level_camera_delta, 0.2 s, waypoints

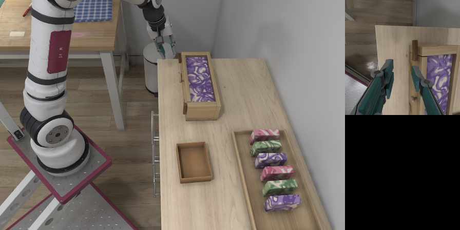R 7 678 853, 27 95 12, 96 -28 3, 33. Camera 1663, 3 79 62, 100 -4 0

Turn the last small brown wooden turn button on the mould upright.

R522539504
